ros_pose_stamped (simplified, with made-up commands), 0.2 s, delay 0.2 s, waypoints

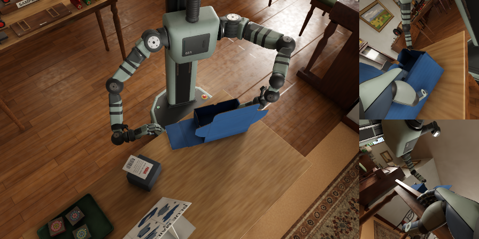R 389 -292 707, 3 83 -56, 2 56 83, 58, tips 13 4 105, 17 75 105, 3 75 105, -11 75 102. L 479 145 811, -1 -6 -100, 18 98 -6, 3, tips 15 -35 103, 17 -51 104, 3 -49 103, -10 -48 98. Base. Camera 1161 -399 2017, -52 16 -84, 28 96 1
right_pose: {position: {x: 0.3891, y: -0.2919, z: 0.7074}, orientation: {x: 0.019, y: 0.882, z: 0.471, w: 0.009}}
right_gripper: {position: 0.0585}
right_thumb: {thumb_x: 0.0126, thumb_y: 0.0041, thumb_z: 0.1049}
right_index: {index_x: 0.0172, index_y: 0.0752, index_z: 0.1054}
right_middle: {middle_x: 0.0033, middle_y: 0.0752, middle_z: 0.1050}
right_ring: {ring_x: -0.0105, ring_y: 0.0754, ring_z: 0.1024}
left_pose: {position: {x: 0.4790, y: 0.1451, z: 0.8106}, orientation: {x: -0.091, y: -0.995, z: 0.028, w: 0.003}}
left_gripper: {position: 0.0025}
left_thumb: {thumb_x: 0.0149, thumb_y: -0.0350, thumb_z: 0.1026}
left_index: {index_x: 0.0169, index_y: -0.0510, index_z: 0.1043}
left_middle: {middle_x: 0.0032, middle_y: -0.0492, middle_z: 0.1031}
left_ring: {ring_x: -0.0101, ring_y: -0.0478, ring_z: 0.0983}
base: {forward: 0.0000, left: 0.0000, turn_left: 0.000}

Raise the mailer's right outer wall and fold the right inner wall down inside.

right_pose: {position: {x: 0.3888, y: -0.2930, z: 0.7070}, orientation: {x: 0.023, y: 0.883, z: 0.468, w: 0.011}}
right_gripper: {position: 0.0588}
right_thumb: {thumb_x: 0.0128, thumb_y: 0.0040, thumb_z: 0.1048}
right_index: {index_x: 0.0172, index_y: 0.0754, index_z: 0.1053}
right_middle: {middle_x: 0.0033, middle_y: 0.0753, middle_z: 0.1055}
right_ring: {ring_x: -0.0106, ring_y: 0.0755, ring_z: 0.1024}
left_pose: {position: {x: 0.4892, y: 0.1267, z: 0.8107}, orientation: {x: -0.073, y: -0.997, z: 0.028, w: 0.003}}
left_gripper: {position: 0.0000}
left_thumb: {thumb_x: 0.0141, thumb_y: -0.0630, thumb_z: 0.0866}
left_index: {index_x: 0.0170, index_y: -0.0298, index_z: 0.0936}
left_middle: {middle_x: 0.0041, middle_y: -0.0399, middle_z: 0.0985}
left_ring: {ring_x: -0.0099, ring_y: -0.0464, ring_z: 0.0978}
base: {forward: 0.0001, left: 0.0001, turn_left: 0.000}
